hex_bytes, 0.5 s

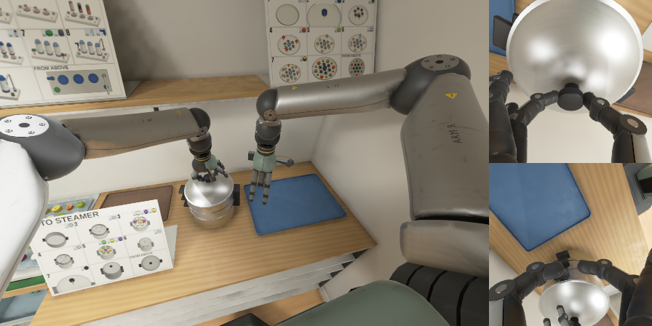R 69 469 426, 0 100 0, -24 0 -97, 15, tips 0 -17 129, 23 101 131, 0 16 131, -23 100 131. L -158 510 486, -7 97 23, -90 4 -42, 26, tips 0 23 144, 23 -78 145, 0 -21 145, -23 -78 145. Base. Head -17 41. Camera 763, 0 66 75, 100 0 0

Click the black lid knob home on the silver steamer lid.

7FE7FC802800800800E1D8008008008008008008008008008008008007F27FF7D8800800800E87800800800800800800800800800800800800800800800800800
